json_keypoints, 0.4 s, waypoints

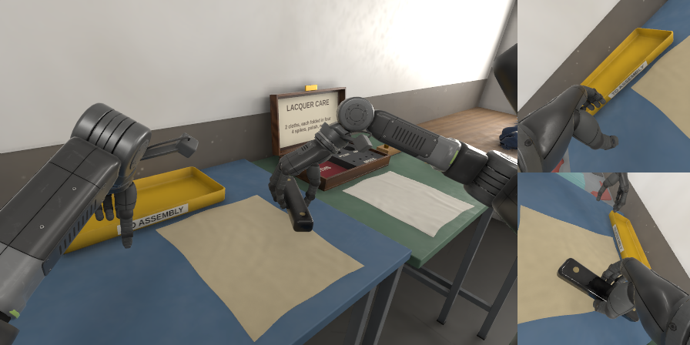R 553 -228 69, -1 -1 -100, 53 85 -1, 35, tips 14 21 124, 21 71 126, 4 72 125, -12 72 121, -27 71 109. L 631 115 87, 2 0 -100, -99 14 -2, 70, tips 15 -4 125, 21 -89 125, 4 -90 125, -12 -90 122, -28 -92 108. Base. Camera 123 261 432, 68 -60 -42, -63 -77 8
{"right": {"points": [553.7, -226.7, 189.1, 538.3, -250.9, 69.4, 567.6, -204.1, 68.9], "thumb": [14.4, 21.2, 124.3], "index": [21.2, 71.2, 125.6], "middle": [4.4, 71.6, 125.2], "ring": [-12.4, 71.7, 121.4], "little": [-27.3, 70.5, 109.4]}, "left": {"points": [629.1, 114.9, 207.0, 586.4, 120.8, 86.2, 675.9, 108.4, 87.8], "thumb": [15.2, -4.2, 124.6], "index": [20.9, -89.3, 125.2], "middle": [4.1, -89.8, 125.3], "ring": [-12.3, -89.9, 121.6], "little": [-27.5, -91.8, 108.3]}, "base": [0.0, 0.0, 0.000]}

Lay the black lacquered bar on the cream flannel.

{"right": {"points": [559.2, -171.8, 189.6, 541.9, -182.6, 69.7, 576.1, -161.6, 69.5], "thumb": [14.3, 39.2, 120.3], "index": [20.8, 62.2, 123.6], "middle": [4.4, 68.5, 124.2], "ring": [-12.3, 70.3, 121.3], "little": [-27.3, 69.6, 109.3]}, "left": {"points": [629.1, 114.9, 207.1, 586.1, 120.9, 86.3, 676.2, 108.4, 87.9], "thumb": [15.3, -3.2, 124.5], "index": [20.9, -89.6, 125.2], "middle": [4.1, -90.1, 125.3], "ring": [-12.4, -89.9, 121.6], "little": [-27.5, -92.0, 108.4]}}
